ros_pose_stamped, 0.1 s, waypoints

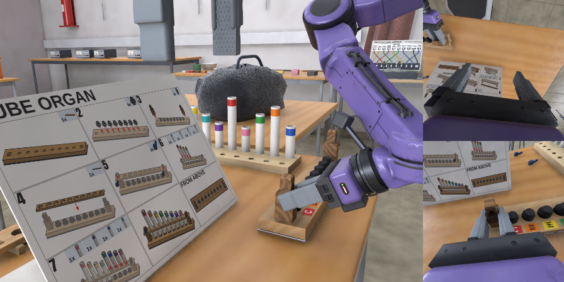R 311 57 67, 87 5 -49, 6 -100 0, 25. L 302 329 327, 0 0 -100, 0 100 0, 94. Base. Camera 102 604 330, 54 -80 -27, -83 -56 -2
right_pose: {position: {x: 0.3112, y: 0.0565, z: 0.0673}, orientation: {x: -0.864, y: -0.025, z: -0.503, w: 0.016}}
right_gripper: {position: 0.0248}
left_pose: {position: {x: 0.3016, y: 0.3294, z: 0.3271}, orientation: {x: 0.000, y: -1.000, z: 0.001, w: 0.002}}
left_gripper: {position: 0.0940}
base: {forward: 0.0000, left: 0.0000, turn_left: 0.000}

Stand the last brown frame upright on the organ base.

right_pose: {position: {x: 0.3107, y: 0.0569, z: 0.0672}, orientation: {x: -0.863, y: -0.026, z: -0.504, w: 0.017}}
right_gripper: {position: 0.0388}
left_pose: {position: {x: 0.3013, y: 0.3297, z: 0.3267}, orientation: {x: 0.000, y: -1.000, z: 0.000, w: 0.000}}
base: {forward: -0.0001, left: 0.0000, turn_left: 0.000}
